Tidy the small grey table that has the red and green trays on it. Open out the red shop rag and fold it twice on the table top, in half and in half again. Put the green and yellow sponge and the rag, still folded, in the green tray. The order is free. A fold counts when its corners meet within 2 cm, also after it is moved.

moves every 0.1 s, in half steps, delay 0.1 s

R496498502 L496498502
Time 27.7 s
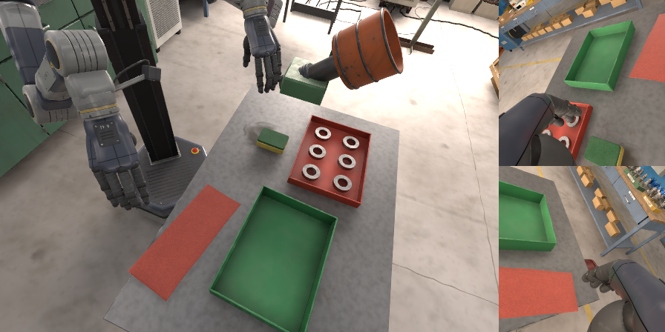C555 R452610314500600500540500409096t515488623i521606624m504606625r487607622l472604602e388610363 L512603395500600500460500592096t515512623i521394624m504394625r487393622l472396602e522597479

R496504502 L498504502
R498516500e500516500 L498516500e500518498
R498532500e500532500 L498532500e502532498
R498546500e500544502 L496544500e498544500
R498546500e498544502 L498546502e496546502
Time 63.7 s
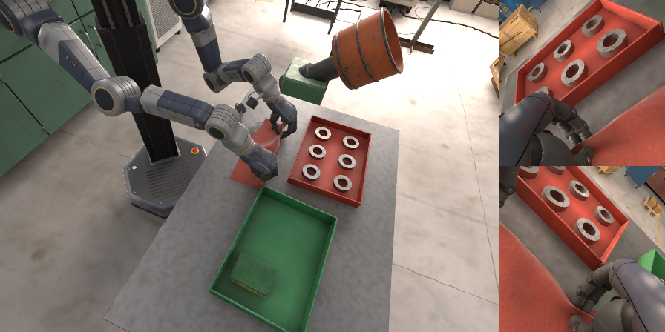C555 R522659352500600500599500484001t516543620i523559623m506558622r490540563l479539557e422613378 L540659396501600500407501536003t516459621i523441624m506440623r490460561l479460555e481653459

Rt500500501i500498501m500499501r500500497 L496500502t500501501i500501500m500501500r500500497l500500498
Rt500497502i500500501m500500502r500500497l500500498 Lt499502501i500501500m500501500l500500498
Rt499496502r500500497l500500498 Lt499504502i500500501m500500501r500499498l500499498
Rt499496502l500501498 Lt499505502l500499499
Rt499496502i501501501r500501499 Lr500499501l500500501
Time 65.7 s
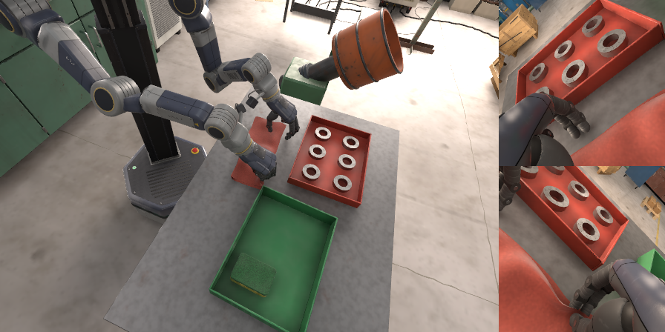C555 R521659352500600500599500484000t516541623i523555625m506556624r490543556l478542551e421613377 L540659396501600500407501536048t515487624i524424626m506424625r491460566l479461560e481653459

Lt501500501
Lt501499501
Lt500498501
hold
R498500500 Lt501498500
R498498500 Lt501497500
R498496500m500492496
R498490500 Lt501496500
R496484502500500498500 Lt501496499
R492476506500500492500 Lt501495499
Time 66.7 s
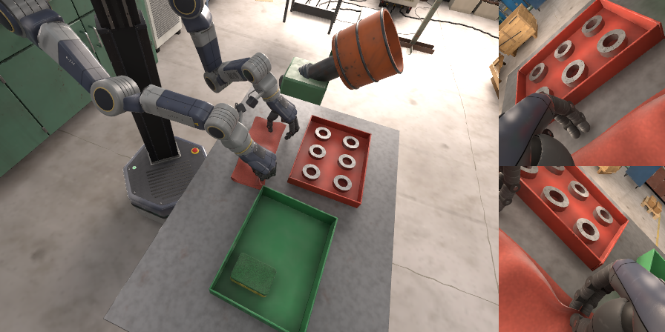C555 R521658352500600500599500484000t515541623i523555625m506555624r489543556l478542551e422613377 L539658396501600500407501536046t515485625i524424626m506424625r491460566l479461560e481653459

R488476508498500486500
R490482506
hold
hold
hold
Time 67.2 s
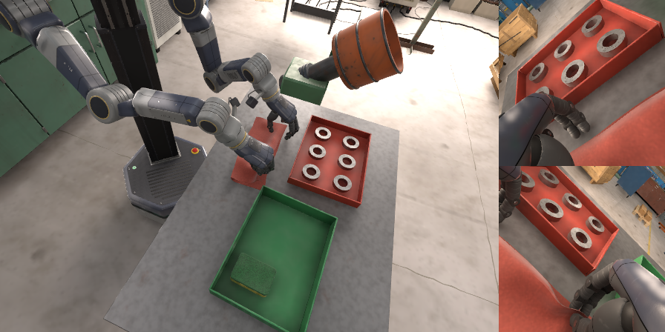C555 R520653353507600499598493484000t516541623i523555625m507555624r489543556l478542551e417618376 L539658396501600500407501536043t515482624i524424626m506424625r491460566l479461560e481653459

hold
L498502500498500496500
L498502500498500494500
hold
Lt501499501
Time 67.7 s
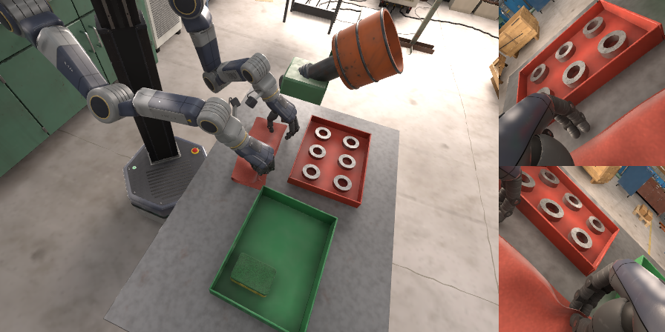C555 R520653353507600499598493484000t516541623i523555625m507555624r489543556l478542551e417618376 L540658396503600499407503536043t515482624i524424626m506424625r491460566l479461560e480653459

hold
hold
Lt500495500i500505500m500504500
Lt500494500i500506500m500511500
Li500506500
Lt500495500i500506500m500505500
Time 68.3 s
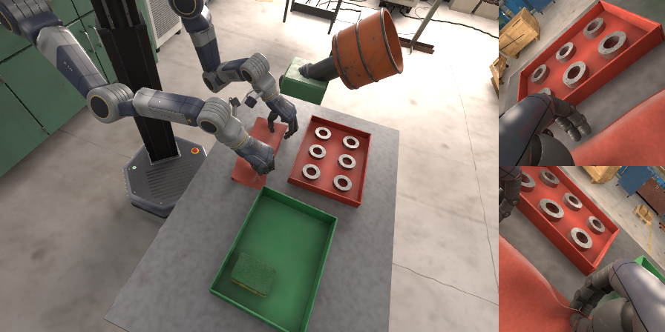C555 R520653353507600499598493484000t516541623i523555625m507555624r489543556l478542551e417618376 L539658396503600499407503536034t514479625i524429626m506431626r491460566l479461560e480653459

Lt501495500m500502500
Lt501495500
Lt501495499i499503499m500503499r500500499
Lt501488497i499507498m500507498r500500497l500500498
Lt502482495i499509498m500510497
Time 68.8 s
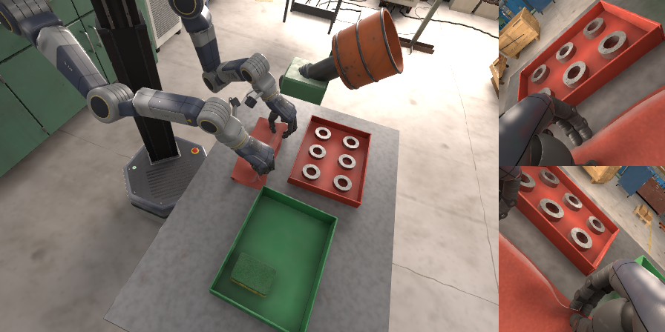C555 R520653353507600499598493484000t516541623i523555625m507555624r489543556l478542551e417618376 L539658396503600499407503536022t515472624i524436625m506436625r491460566l479461560e479653459

Lt502487497m500507498r500500497l501500497
Lt501496499i500503500m500502500r500500497
Lt500501500i500501500l501500497
Lt500502501r499500497
Lt500503502i500500501m500500501r499500497l500500498
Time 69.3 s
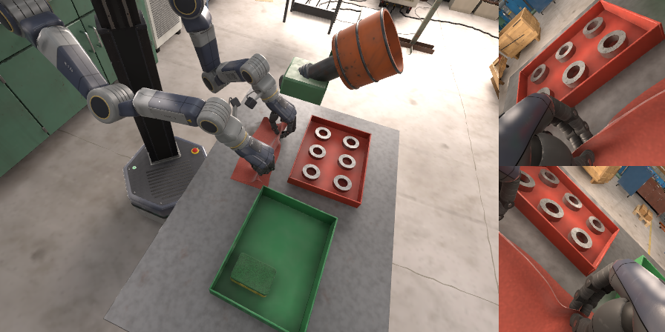C555 R520653353506600499598493484000t516541623i523555625m507555624r489543556l478542551e417618376 L540659396503600499407503536006t516463622i523442624m506442624r491460561l480461555e479654459

Lt500504502i500499501r499499498l500499499
Lr500498500l500499500
Lt500502501i500501500m500501500r500499501l500499501
Lt500502501i500501500
Lt500507501i501496500m500496501r500500502l500500502
Lt500515501i501487500m500486501
Lt500519501i500482500m500481500r500500502
